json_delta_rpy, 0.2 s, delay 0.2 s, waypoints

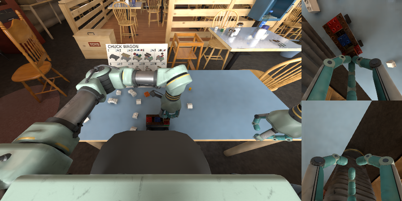R 251 -459 860, 0 0 -100, -100 0 0, 24, tips 0 -20 132, 18 10 132, -17 10 133. L 361 -89 829, 0 0 -100, 100 0 0, 4, tips 0 10 145, 9 -5 144, -8 -5 145. Base. Head 0 52. Camera 99 -3 1282, 62 0 -79, 0 -100 0

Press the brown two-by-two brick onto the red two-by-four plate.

{"right": {"position": {"x": 0.2, "y": 0.4, "z": 0.2}, "rotation": {"roll": -0.2, "pitch": 0.0, "yaw": 0.5}, "thumb": {"thumb_x": 0.0, "thumb_y": 0.2, "thumb_z": -0.1}, "index": {"index_x": -0.2, "index_y": 0.5, "index_z": 0.3}, "middle": {"middle_x": 0.4, "middle_y": -0.4, "middle_z": -0.7}}, "left": {"position": {"x": 0.0, "y": 0.5, "z": -4.0}, "rotation": {"roll": 0.1, "pitch": 0.0, "yaw": -0.1}, "grip": 0.00, "thumb": {"thumb_x": 0.0, "thumb_y": -6.7, "thumb_z": -3.2}, "index": {"index_x": -9.7, "index_y": 5.4, "index_z": -5.3}, "middle": {"middle_x": 9.6, "middle_y": 5.7, "middle_z": -5.2}}, "head": {"pan": 0.1, "tilt": 0.0}}
